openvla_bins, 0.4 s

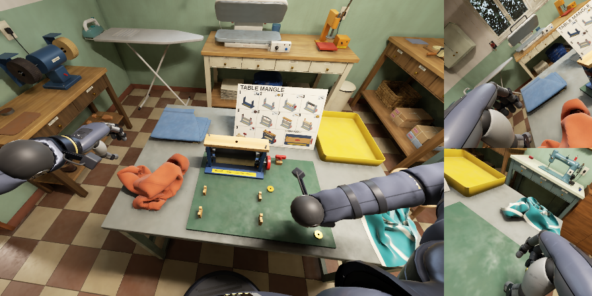R 299 216 610, -3 44 90, 100 -6 6, 30, tips 15 16 124, 16 76 125, 6 44 74, -10 40 66, -21 39 59. L -318 -4 540, 5 36 93, -15 93 -35, 44, tips 15 -17 125, 21 -77 126, 4 -76 125, -12 -77 122, -27 -79 109. Base. Camera 708, 0 -66 -76

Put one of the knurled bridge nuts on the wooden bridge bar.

159 180 129 139 162 164 64 127 128 128 127 128 128 128 127 128 128 129 128 128 129 128 128 128 128 128 128 128 117 128 128 128 128 128 128 128 128 128 128 128 128 128 128 128 128 128 128
